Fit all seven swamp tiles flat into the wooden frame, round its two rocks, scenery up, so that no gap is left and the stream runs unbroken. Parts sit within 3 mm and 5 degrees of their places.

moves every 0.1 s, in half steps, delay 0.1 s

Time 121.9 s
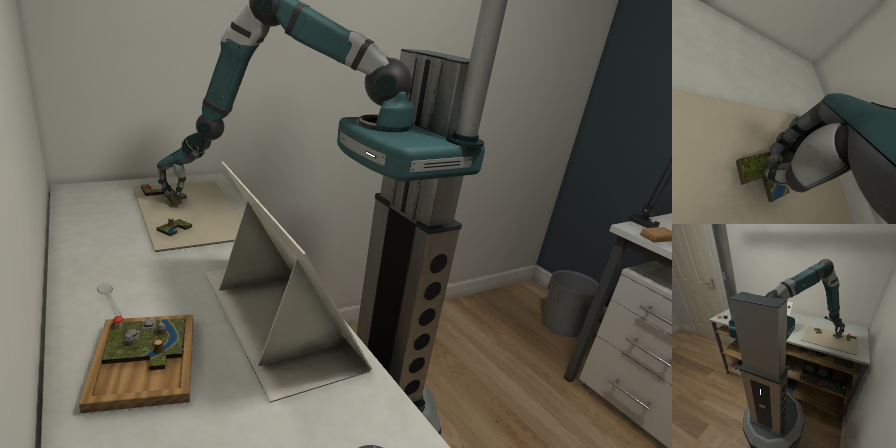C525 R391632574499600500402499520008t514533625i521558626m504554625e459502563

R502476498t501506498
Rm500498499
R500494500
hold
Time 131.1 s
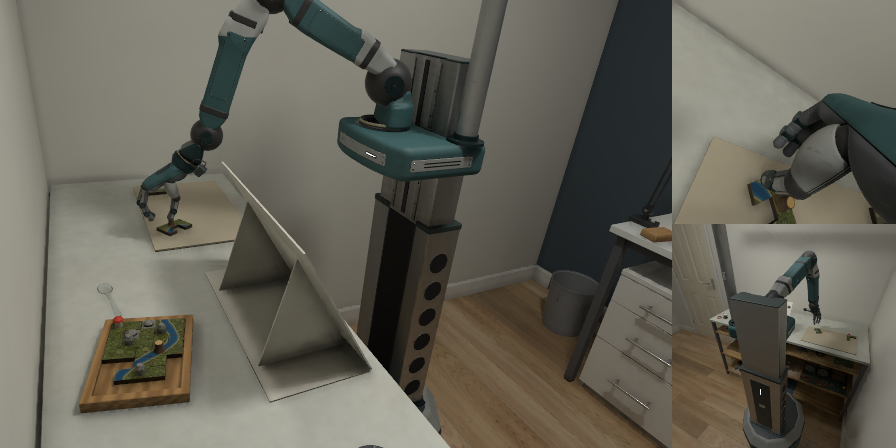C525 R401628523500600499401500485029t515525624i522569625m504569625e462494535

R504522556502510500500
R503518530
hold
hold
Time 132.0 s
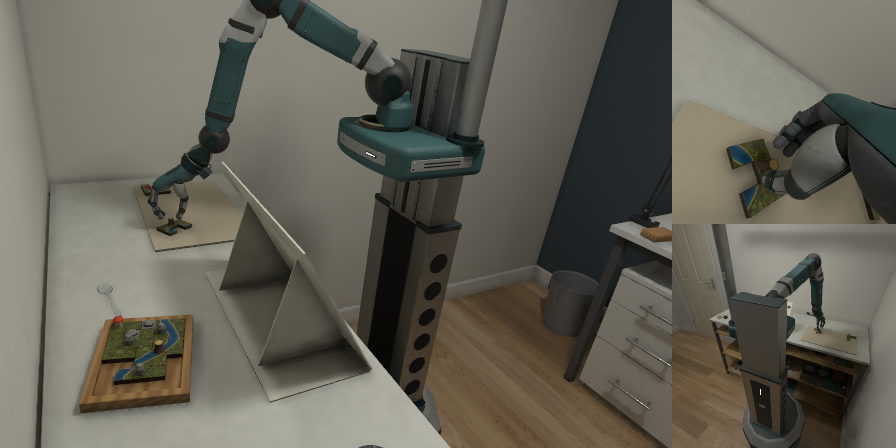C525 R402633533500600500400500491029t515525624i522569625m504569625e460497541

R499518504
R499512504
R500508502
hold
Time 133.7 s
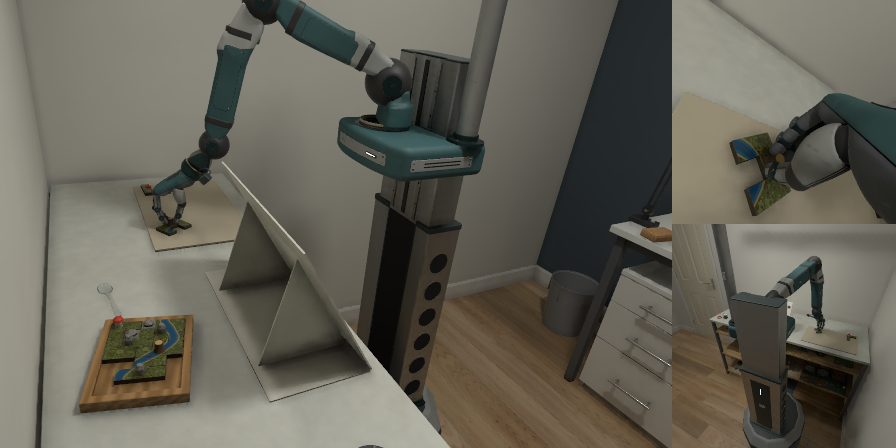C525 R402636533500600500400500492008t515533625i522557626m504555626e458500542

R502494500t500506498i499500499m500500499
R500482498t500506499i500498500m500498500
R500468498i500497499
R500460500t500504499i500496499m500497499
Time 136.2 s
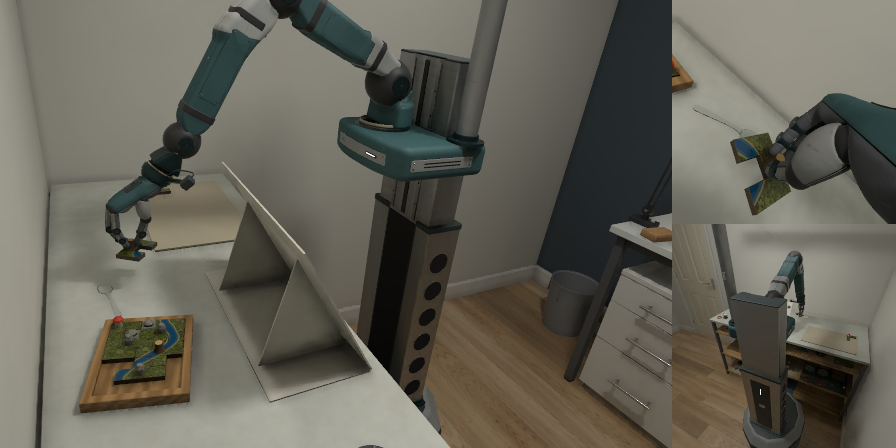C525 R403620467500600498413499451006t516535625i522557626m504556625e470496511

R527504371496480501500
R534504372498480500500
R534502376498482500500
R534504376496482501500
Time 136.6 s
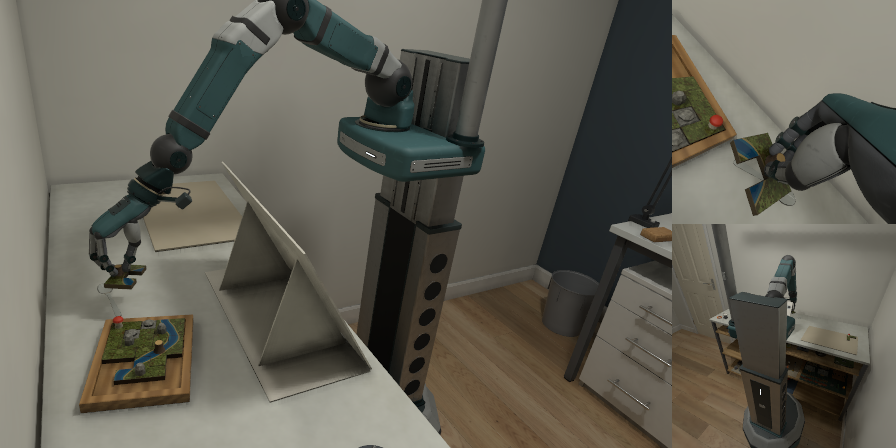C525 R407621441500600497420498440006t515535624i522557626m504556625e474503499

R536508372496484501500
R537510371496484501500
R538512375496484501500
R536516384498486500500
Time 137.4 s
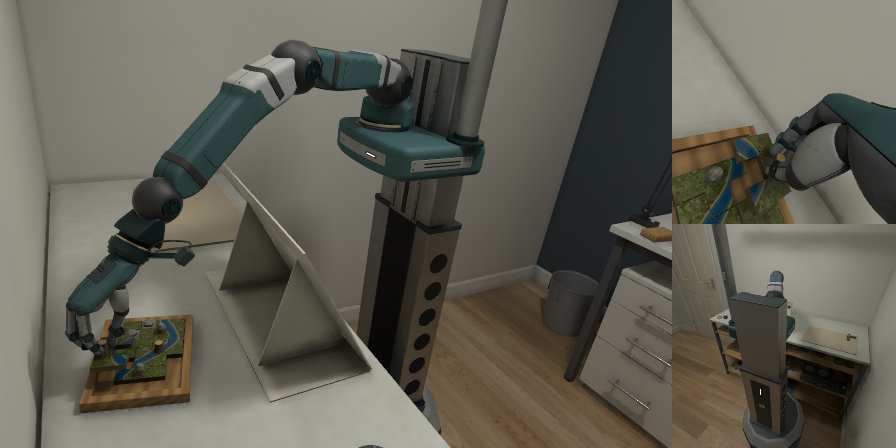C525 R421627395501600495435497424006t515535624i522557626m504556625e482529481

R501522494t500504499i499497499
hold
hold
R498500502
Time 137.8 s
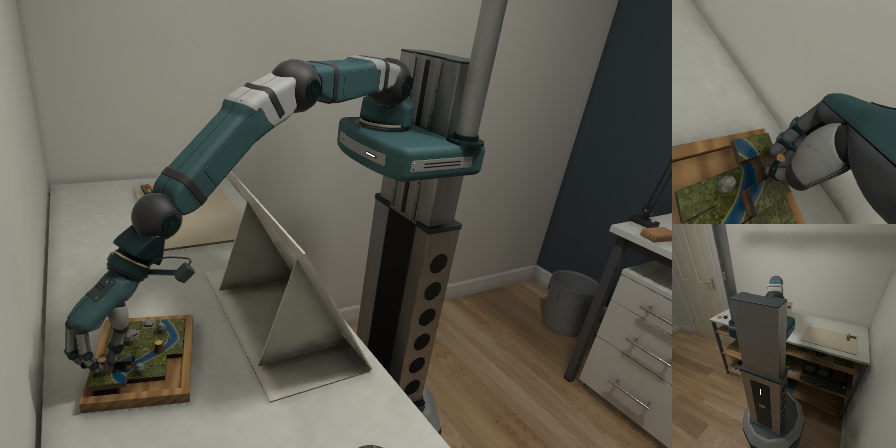C525 R421631392501600495435497424007t515535624i521557626m504555625e482535480

hold
hold
hold
R502500500500498502500
R502502498500496502500
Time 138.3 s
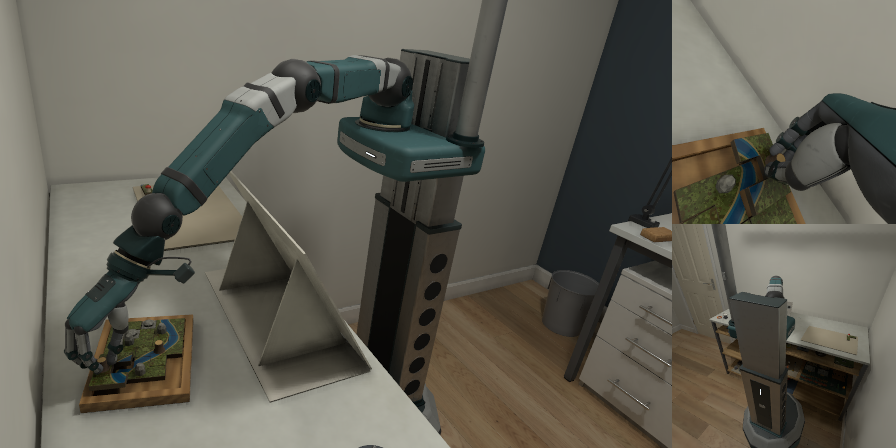C525 R421632393501600495435497424007t515535624i521557626m504555625e482535480

R502504498502496502500
R500506500
R500508500
R498508500
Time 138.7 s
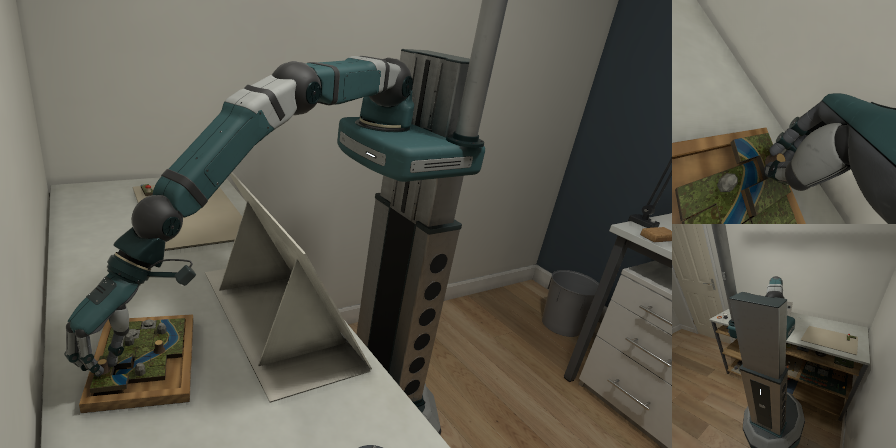C525 R421632392500600496437497423007t515535624i521557626m504555625e483536480

R500508500
R500506502
R502508502
R502506502t499506498
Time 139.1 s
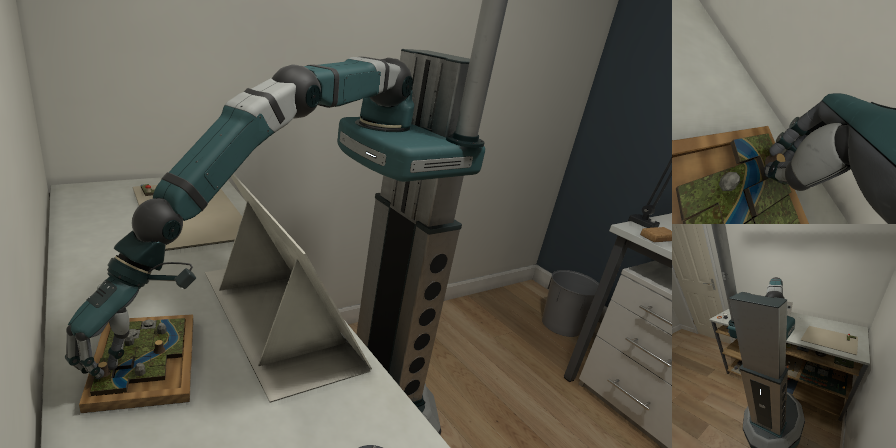C525 R421634392500600496437497423007t515534624i521557626m504555625e483538480

R502502502t499505499
R503500504
R503504504t500504499
R502506502
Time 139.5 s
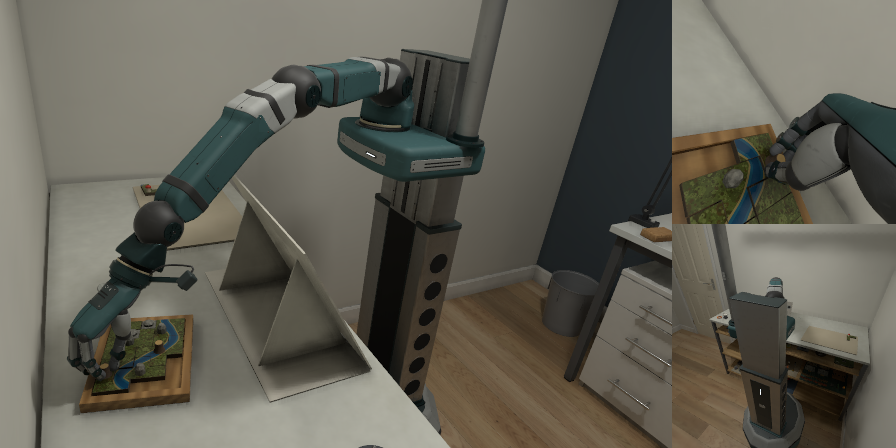C525 R422635393500600496437497423007t515534625i521557626m504555625e483538480

R500508500
Rt499505498
Rt499506498i500496499
Rt500507498i500496498
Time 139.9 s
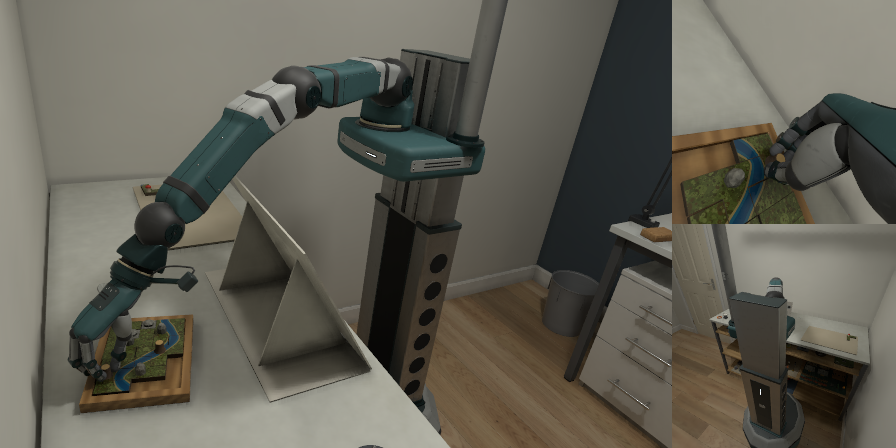C525 R422635393500600496437496423007t515534625i521557626m504555625e483538480

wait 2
R500502500t500503499i500498500m500499500
R500504500t499500500i500500501m500499500
Rt500498500i500502500m500502500
R502502502t500496500i500504500m500505500
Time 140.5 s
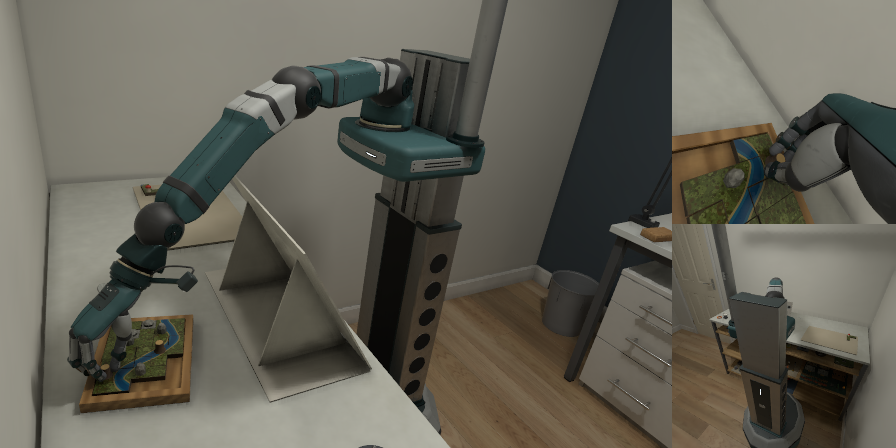C525 R422635393500600496437497423007t515534624i521557626m504555625e483538480

R502494502t500490500i500512500m500511500
R499484504t500488500i500512500m500513500
R493470518500502500500t500493500i500507500m500509500
R489464541500504500500t500499500m500504500
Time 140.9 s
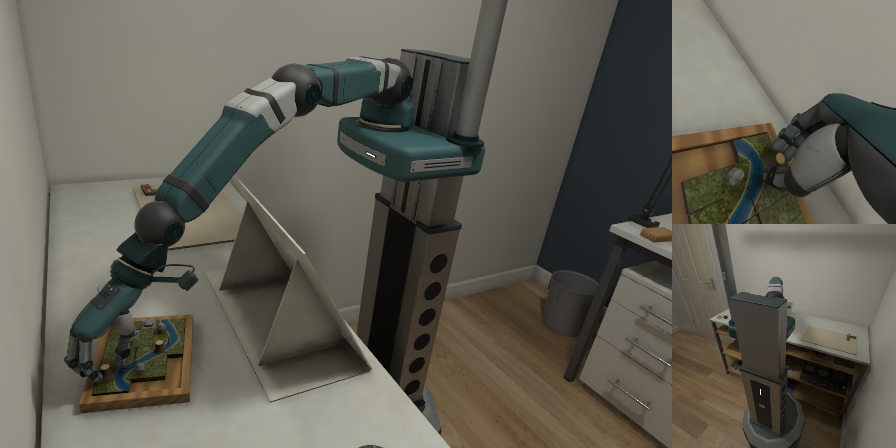C525 R422634393500600496437497423025t515526624i521567626m504565625e483537480

R483474572500508500500t500502500
R475488598500512500500
R465496618502516500500
R460496625502518500500
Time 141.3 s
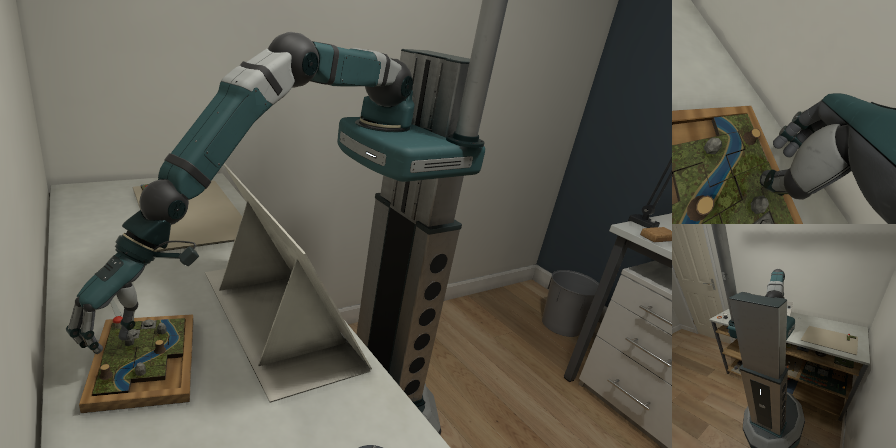C525 R418629406499600496433496426029t515525624i521569626m504569625e480522484

R459494630502518498500
R459494632502520500500
R459494630502520500500
R458498628502520500500
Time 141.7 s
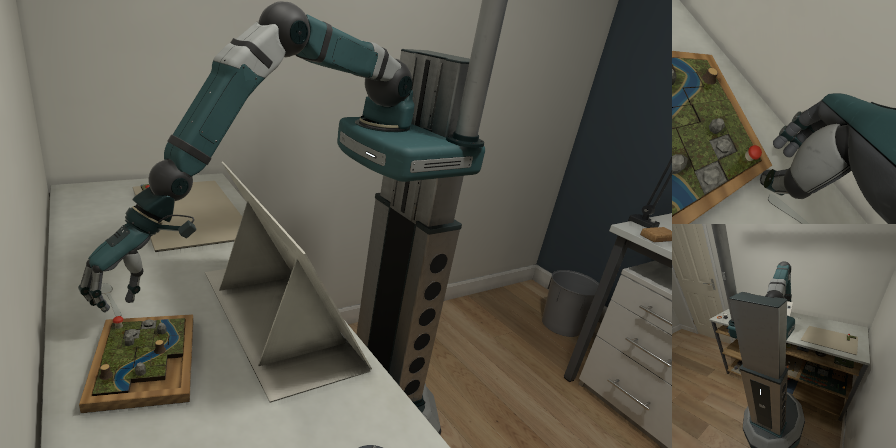C525 R411628432499600496424497436029t515525624i521569626m504569625e474510494

R458498628502520498500
R459496632502522500500
R459496632502522500500
R459500630502522500500
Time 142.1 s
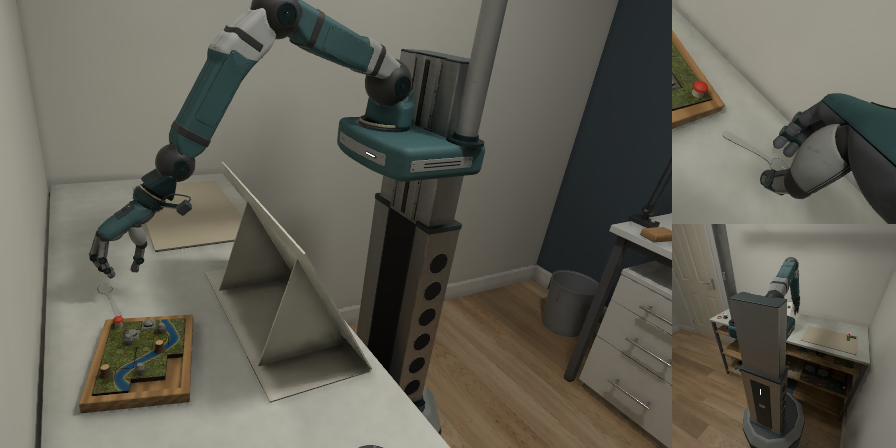C525 R403627457499600497415497448029t515525624i521569626m504569625e469504505

R459504630502522500500
R459508633502524498500
R457506634502524498500
R455504634502524500500
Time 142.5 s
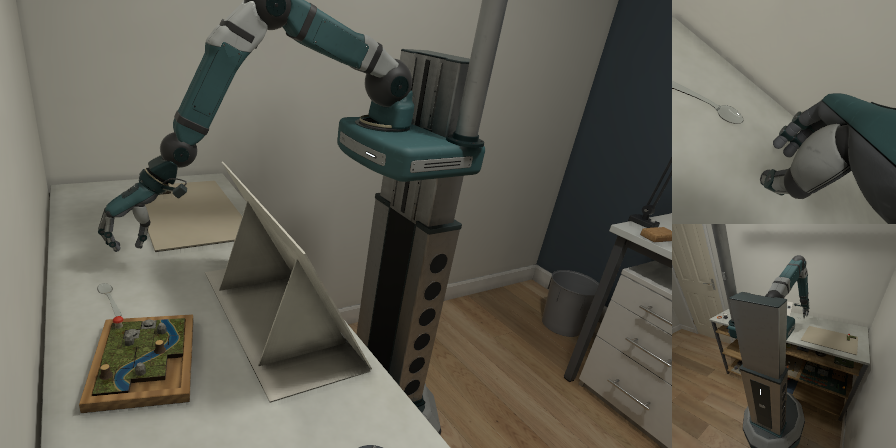C525 R395628483499600498407498462029t515525624i521569626m504569625e464501517

R457502632502524500500
R461502633502524500500
R464502635502524500500
R462500635502524500500
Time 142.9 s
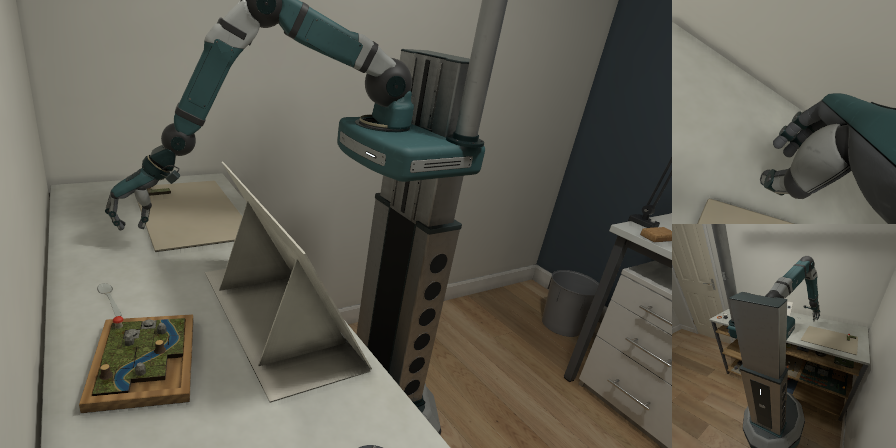C525 R387629509499600499402499479029t515525624i521569626m504569625e459501530

R463498633500524500500
R468496628500524500500
R469498630500522500500
R467502632502522500500
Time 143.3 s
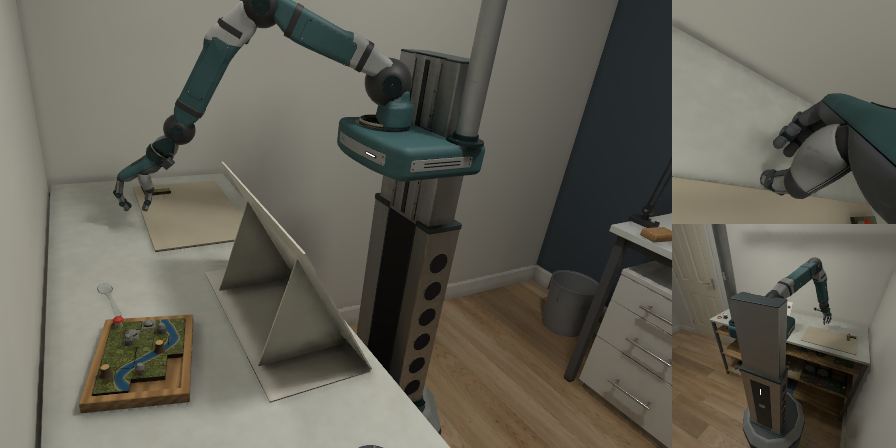C525 R380628535499600499400499496029t515525624i521569626m504569625e457502544

R466502634502522500500
R466500634502522500500
R468500634502522500500
R471502629500520500500
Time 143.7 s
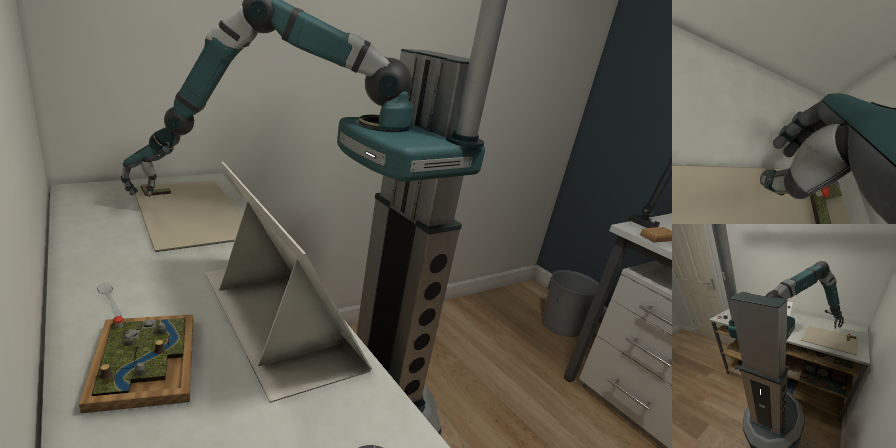C525 R373629562500600500401500511029t515525624i521569626m504569625e455506556

R477508610500516500500
R483514586502512500500
R493516550502506502500
R500514522500504502500
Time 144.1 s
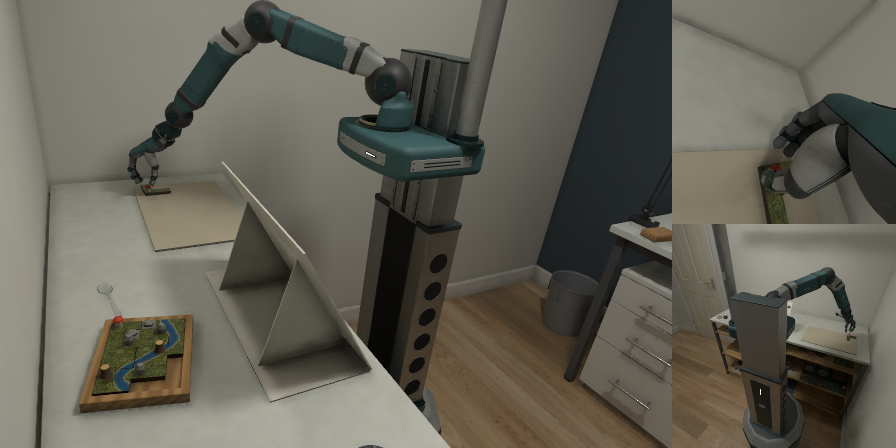C525 R368630584501600500403501523029t515525624i521569626m504569625e455513567

hold
hold
R500500502
hold
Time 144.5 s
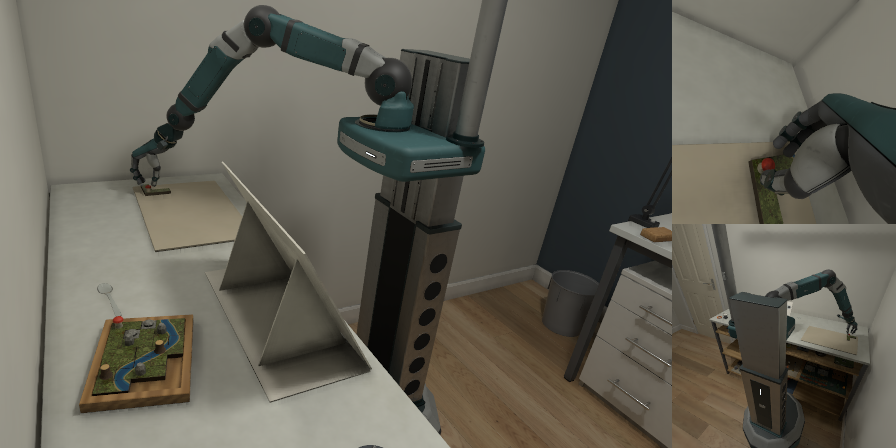C525 R368632587500600500403500525029t515525624i521569626m504569625e455515568

hold
R502504498
R503510495
R503516495
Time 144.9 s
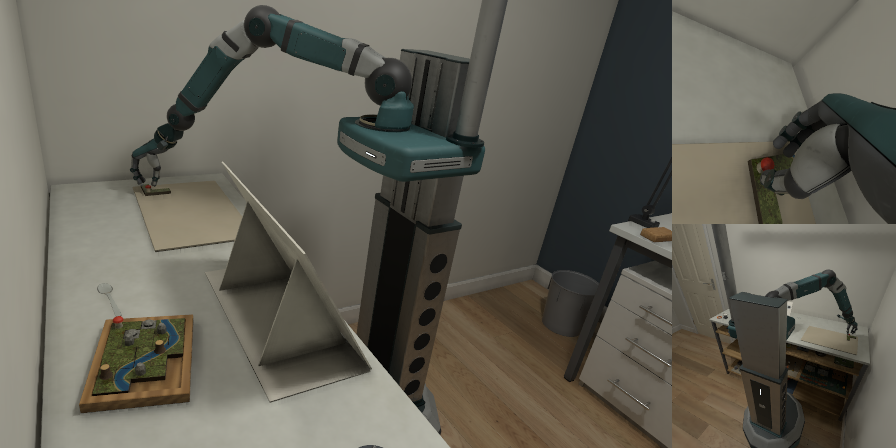C525 R368632587500600500403500525029t515525624i521569626m504569625e455515568

R501518496
R500516498
R500512498
R500506498
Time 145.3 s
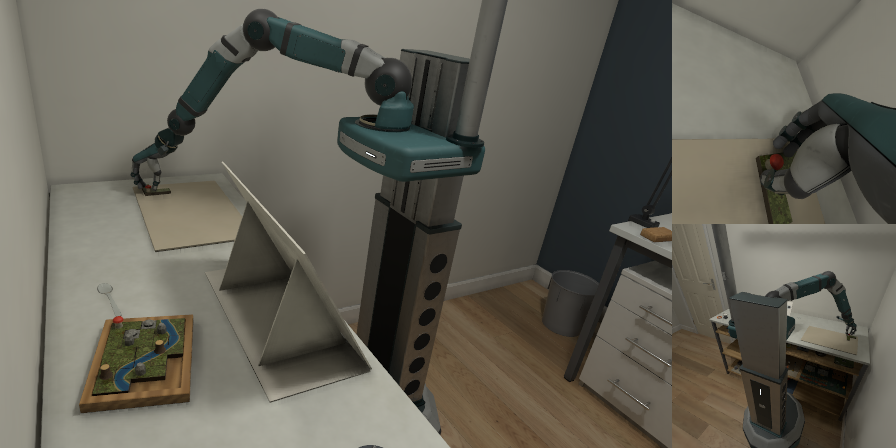C525 R368636586500600500403500525029t515525624i521569626m504569625e454517568

hold
R500500500
hold
Rt500505500i500494500m500495500
hold
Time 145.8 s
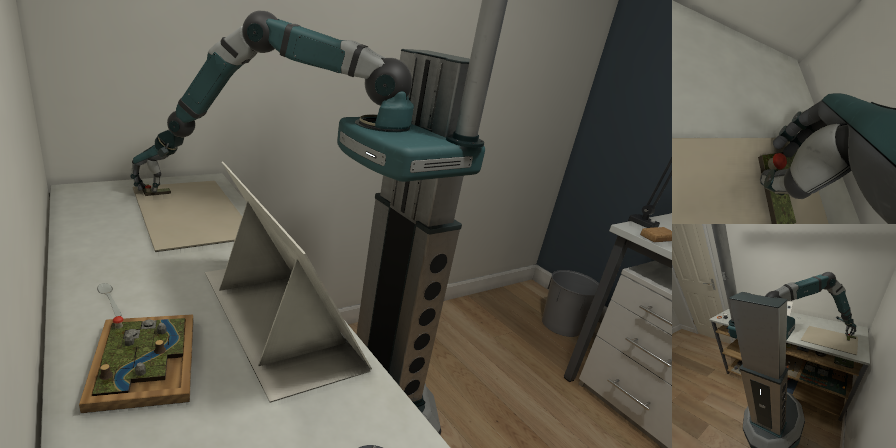C525 R368637586500600500403500525029t515525624i521569626m504569625e454518568

Rt500505500i500494500
Rt500504500i500494500m500495500
R502502502t500504500i500494500m500495500
Rt500504500i500494500m500495500
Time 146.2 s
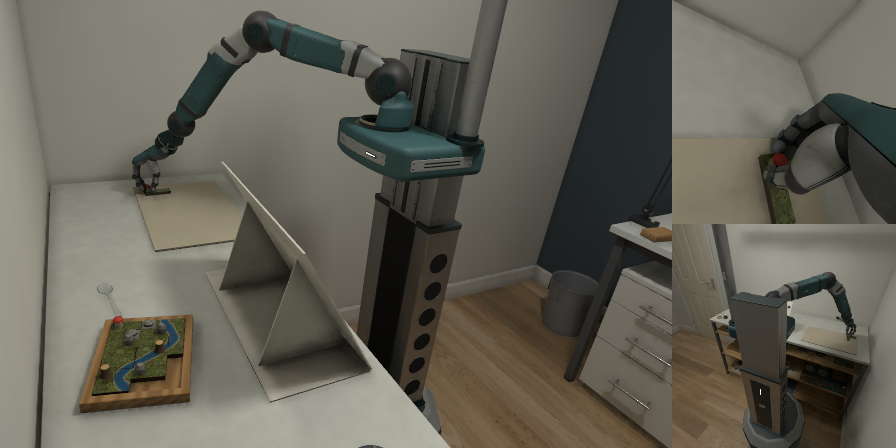C525 R368637586500600500403500525016t515531624i522561626m504562625e454518568

Rt500504500i500494500m500495500
Rt499500500i500497500m500495500
Ri499499499m500495500
Rm500495500
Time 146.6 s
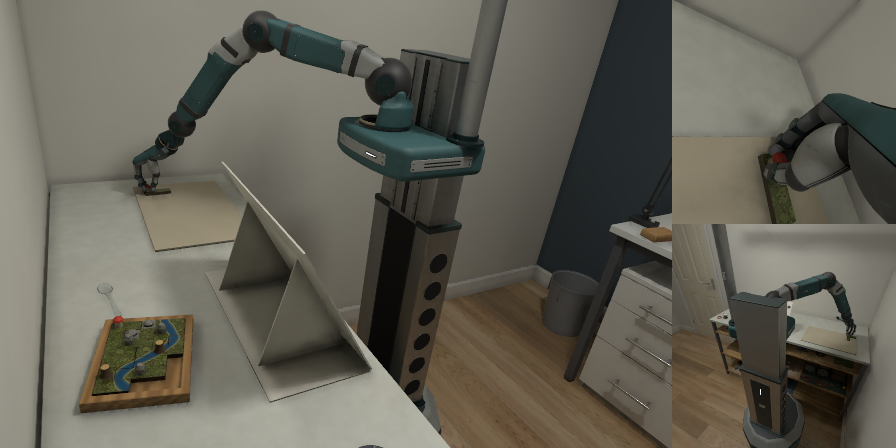C525 R368637586500600500403500525009t515532625i522557626m504557625e454518568

Rt500503499i500497499m501500500
Rt501507498i500494498m500500499
Rt501511497i500492498m500499499
R500492500t501511497m500498499
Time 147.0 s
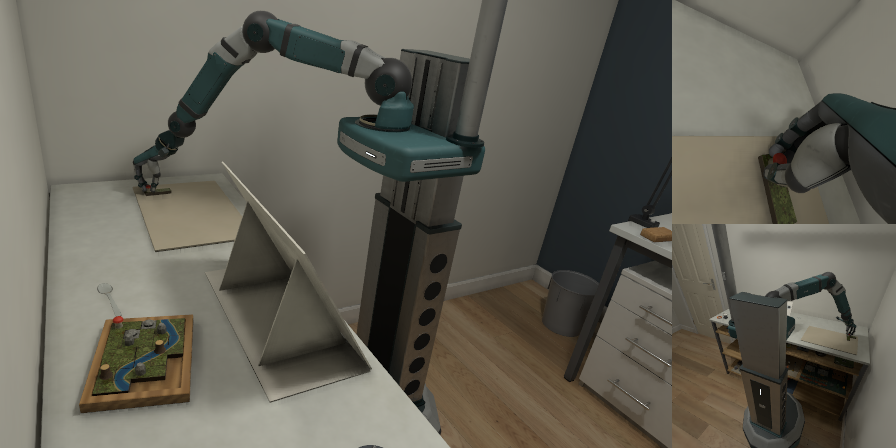C525 R368637586500600500403500525008t515532624i521555625m504555625e454518568

R500484500m500497499
R500470500
R500464498t501508498i499495498
R500466498
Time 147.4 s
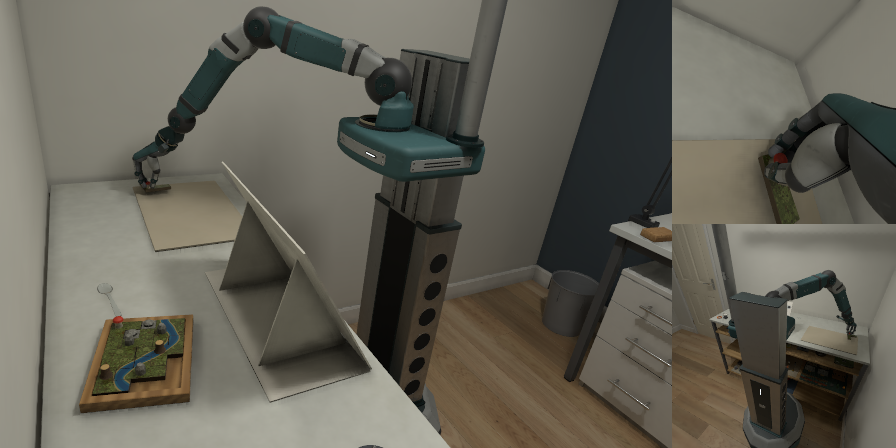C525 R368634586500600500403500525006t515533624i522555626m504555625e454516568

R502476500m501498499
R502486500
hold
hold
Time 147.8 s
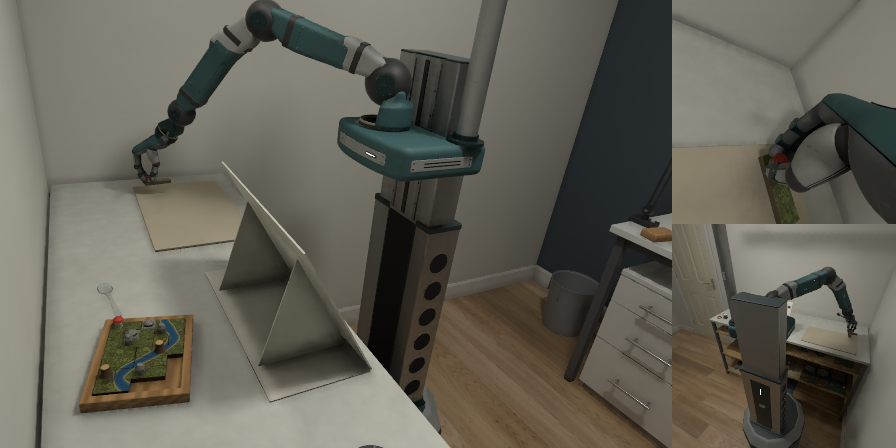C525 R368628586500600500403500525006t515533624i521555625m504555625e456511568

hold
R500492498
R502484491500498500500
R508480466500494500500
R515480438500490500500
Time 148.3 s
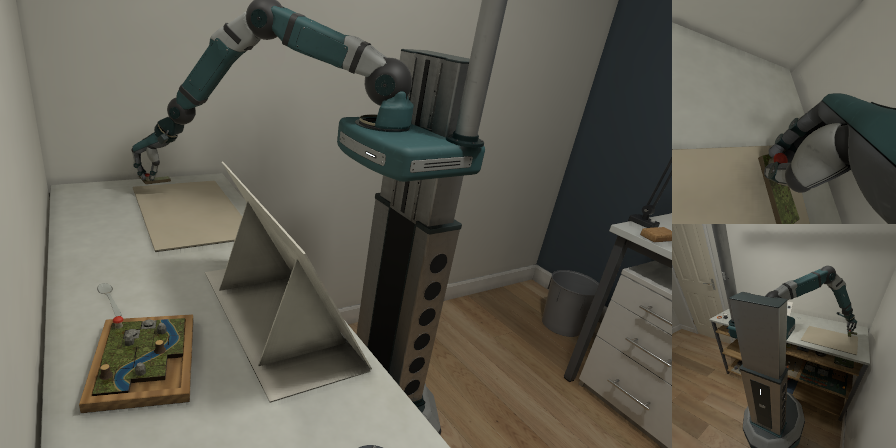C525 R369627585500600500403500524006t515533624i521555625m504555625e456510567

R524488408500486500500
R531496389500482500500
R532500376500480498500
R532500372498480498500t502509498i499494498m500497498
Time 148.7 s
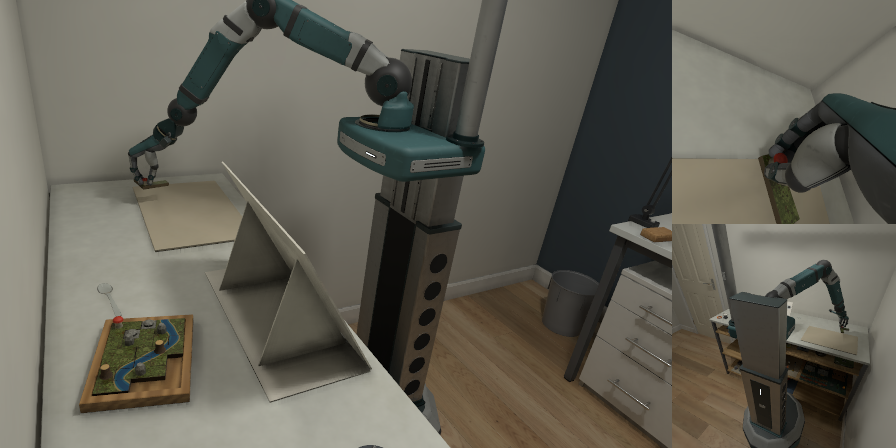C525 R374625565500600500401500513006t515533624i521555625m504555625e457504560

R531500368498480498500t503510497
R533502368498478500500t503511497i499493498m500496498
R535500368498478500500t502511497
R538498365498476500500
